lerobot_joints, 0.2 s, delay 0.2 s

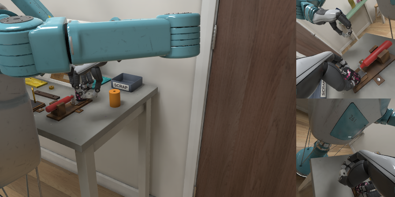R joints 103 50 -102 118 122 -63 -68, 358 -132 913, 0 1 -100, -57 82 1, 19, tips 15 29 124, 24 62 125, 7 64 126. L joints 128 7 -147 99 15 18 85, 457 2 866, 0 -1 -100, 1 100 -1, 38, tips 15 -19 124, 24 -72 125, 6 -72 126. Torso joints 249. Base. Camera -216 -665 1277, 78 43 -45, 49 -87 1
{"right_j1.pos": 103.3, "right_j2.pos": 50.2, "right_j3.pos": -101.5, "right_j4.pos": 117.8, "right_j5.pos": 122.1, "right_j6.pos": -63.0, "right_j7.pos": -68.3, "right_grip.pos": 20, "right_thumb_x.pos": 14.9, "right_thumb_y.pos": 29.1, "right_thumb_z.pos": 123.8, "right_index_x.pos": 23.5, "right_index_y.pos": 62.4, "right_index_z.pos": 124.6, "right_middle_x.pos": 6.5, "right_middle_y.pos": 64.0, "right_middle_z.pos": 125.6, "left_j1.pos": 127.9, "left_j2.pos": 7.1, "left_j3.pos": -146.7, "left_j4.pos": 99.1, "left_j5.pos": 15.0, "left_j6.pos": 18.0, "left_j7.pos": 84.8, "left_grip.pos": 39, "left_thumb_x.pos": 15.0, "left_thumb_y.pos": -19.2, "left_thumb_z.pos": 124.5, "left_index_x.pos": 23.8, "left_index_y.pos": -71.7, "left_index_z.pos": 125.5, "left_middle_x.pos": 6.4, "left_middle_y.pos": -72.3, "left_middle_z.pos": 125.7, "t1.pos": 248.5, "forward.pos": 0.0, "left.pos": 0.0, "turn_left.pos": 0.0}

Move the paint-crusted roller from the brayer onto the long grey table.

{"right_j1.pos": 103.2, "right_j2.pos": 50.2, "right_j3.pos": -101.5, "right_j4.pos": 117.7, "right_j5.pos": 122.1, "right_j6.pos": -63.1, "right_j7.pos": -68.4, "right_grip.pos": 4, "right_thumb_x.pos": 14.9, "right_thumb_y.pos": 39.9, "right_thumb_z.pos": 120.8, "right_index_x.pos": 22.8, "right_index_y.pos": 60.2, "right_index_z.pos": 124.5, "right_middle_x.pos": 6.2, "right_middle_y.pos": 56.0, "right_middle_z.pos": 122.5, "left_j1.pos": 129.6, "left_j2.pos": 7.4, "left_j3.pos": -146.3, "left_j4.pos": 99.7, "left_j5.pos": 13.9, "left_j6.pos": 18.9, "left_j7.pos": 86.8, "left_grip.pos": 21, "left_thumb_x.pos": 16.1, "left_thumb_y.pos": -34.3, "left_thumb_z.pos": 122.0, "left_index_x.pos": 23.6, "left_index_y.pos": -64.4, "left_index_z.pos": 124.3, "left_middle_x.pos": 6.4, "left_middle_y.pos": -65.2, "left_middle_z.pos": 124.0, "t1.pos": 248.8, "forward.pos": 0.2, "left.pos": 0.0, "turn_left.pos": 0.0}
